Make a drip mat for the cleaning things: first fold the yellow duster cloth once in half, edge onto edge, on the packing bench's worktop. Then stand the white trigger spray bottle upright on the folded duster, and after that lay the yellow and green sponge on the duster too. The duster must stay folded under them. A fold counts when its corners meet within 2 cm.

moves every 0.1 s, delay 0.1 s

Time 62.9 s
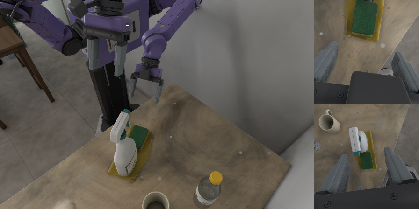C551 R473589345487591460406500533058e406566394 L493655379482582446406501533094e547589478

hold
hold
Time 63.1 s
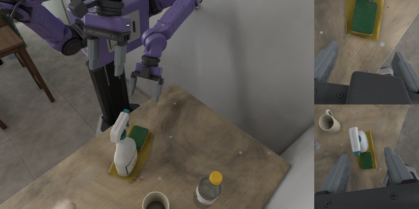C551 R473589345487591460406500533058e406566394 L493655380481582446406500533094e547589478

hold
hold
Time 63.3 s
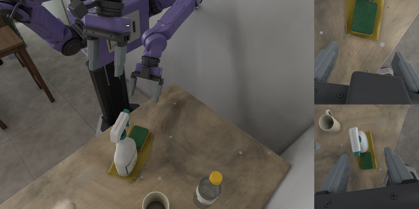C551 R473589345487591460406500533058e406566394 L493655379481582446406500533094e547589478

hold
hold
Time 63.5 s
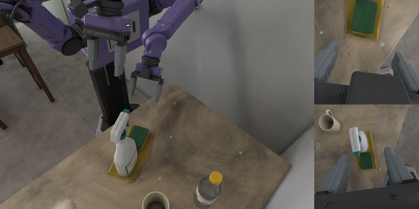C551 R473589345487591460406500533058e406566394 L493655380481582446406500533094e547589478

hold
hold
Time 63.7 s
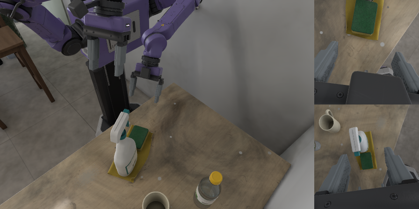C551 R473589345487591460406500533058e406566394 L493655380481582446406500533094e547589478

hold
hold
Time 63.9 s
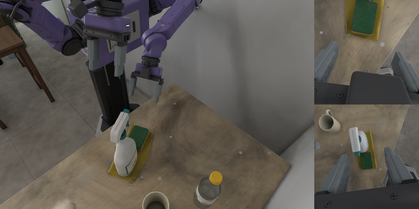C551 R473589345487591460406500533058e406566394 L493655380481582446406500533094e547589478

done
